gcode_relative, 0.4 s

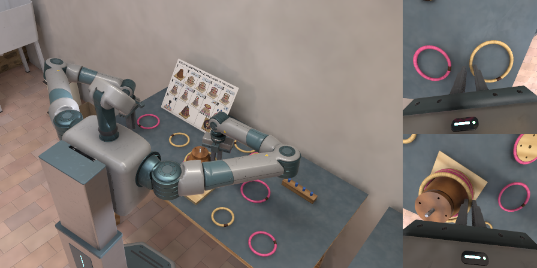R 465 -209 117, 0 0 -100, 24 -97 0, 12. L 498 329 43, 0 0 -100, -99 -14 0, 22. Base. Camera -625 -791 1410, 64 39 -67, 55 -83 4

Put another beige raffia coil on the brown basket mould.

T1 G91 G1 X0.1 Y-0.4 Z0.1 A0.0 B0.0 C0.0 S26.6
T2 G91 G1 X-2.3 Y0.1 Z-9.9
